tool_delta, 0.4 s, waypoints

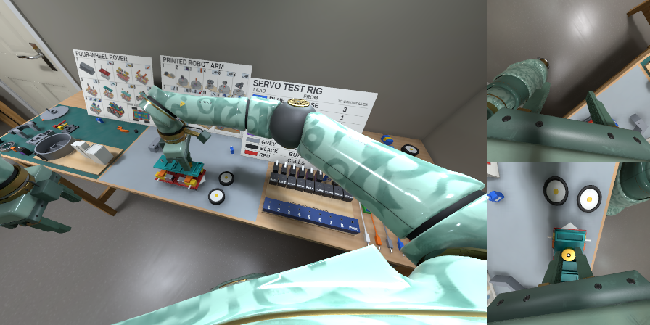R -184 420 327, 0 100 0, 6 0 -100, 24. L -432 391 151, 0 100 0, -27 0 96, 69. Base. Camera 535, 0 78 62, 100 0 0

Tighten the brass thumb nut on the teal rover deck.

R501501501500500565492 L500500500500501500500 B500500500
